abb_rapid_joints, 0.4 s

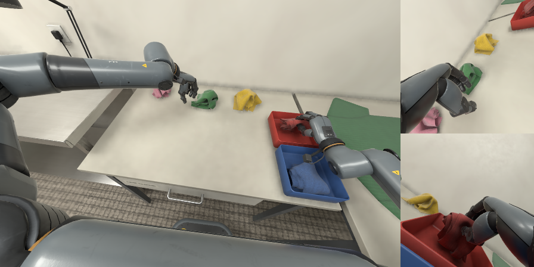R joints -23 63 12 112 -148 4 -148, 556 -375 883, 74 7 -67, 66 6 75, 7, tips 19 41 120, 25 64 125, 6 64 126, -13 57 122. L joints 89 70 -90 112 76 -44 38, 618 112 934, -1 0 -100, -85 53 1, 34, tips 17 -22 124, 26 -72 125, 6 -72 125, -15 -73 121. Torso joints 565. Base. Head 6 52. Camera 125 8 1313, 61 6 -79, 10 -99 0
T_ROB_R: MoveAbsJ [-23.0,62.7,12.3,112.2,-148.3,4.3,-147.8], vmax, fine, tool0;
T_ROB_R: g_MoveTo 6.8;
T_ROB_R: Set_thumb [18.8,40.8,120.3];
T_ROB_R: Set_index [25.0,63.9,125.2];
T_ROB_R: Set_middle [5.6,64.2,125.6];
T_ROB_R: Set_ring [-13.5,57.1,121.7];
T_ROB_L: MoveAbsJ [89.2,70.3,-89.6,112.4,76.2,-43.7,37.9], vmax, fine, tool0;
T_ROB_L: g_MoveTo 34.1;
T_ROB_L: Set_thumb [16.8,-21.7,123.8];
T_ROB_L: Set_index [25.8,-72.3,125.0];
T_ROB_L: Set_middle [5.6,-72.3,124.9];
T_ROB_L: Set_ring [-14.9,-72.5,121.1];
Set_torso [565.3];
Set_base [0.0,0.0,0.0];
Set_head [6.0,52.0];

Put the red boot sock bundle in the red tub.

T_ROB_R: MoveAbsJ [-25.3,72.2,12.9,113.5,-142.3,10.1,-145.0], vmax, fine, tool0;
T_ROB_R: g_MoveTo 0.0;
T_ROB_R: Set_thumb [21.1,65.8,107.5];
T_ROB_R: Set_index [23.1,41.1,115.8];
T_ROB_R: Set_middle [5.6,50.0,119.2];
T_ROB_R: Set_ring [-13.5,55.4,121.1];
T_ROB_L: g_MoveTo 34.3;
T_ROB_L: Set_thumb [16.9,-21.5,123.8];
T_ROB_L: Set_index [25.5,-72.4,124.9];
T_ROB_L: Set_middle [5.6,-72.4,124.9];
T_ROB_L: Set_ring [-14.5,-72.6,121.1];
Set_head [5.9,52.0];
